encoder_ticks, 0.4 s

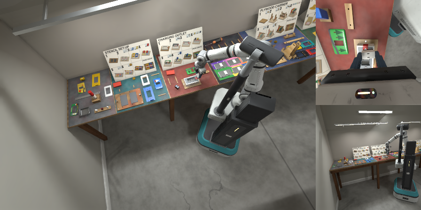R joints -80 9 118 -1 52 126, 133 411 102, 1 0 -100, -71 -70 0, 40. Torso joints 372. Base. Camera -715 314 1226, 36 25 -90, 40 -91 -9
1136,2154,3395,2041,2643,3482,40,372,0,0,2048

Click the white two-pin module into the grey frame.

1094,2231,3325,2041,2637,3586,30,372,0,0,2048
